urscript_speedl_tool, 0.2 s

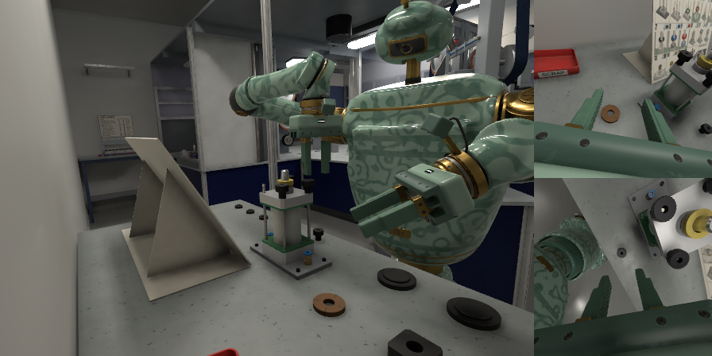R 108 101 643, -1 100 -1, -93 -1 -36, 36. L 135 139 393, -89 44 10, 12 0 99, 57. Base. Camera 1125, -1 18 98, 100 5 0

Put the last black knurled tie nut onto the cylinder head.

speedl(in_tool([-0.004, -0.002, 0.093, 0.00, -0.03, -1.99]), a=5) # right
rq_move(171) # right
speedl(in_tool([0.000, 0.000, 0.000, 0.00, 0.00, 0.00]), a=5) # left
rq_move(124) # left
set_base([0.000, 0.000, 0.00])
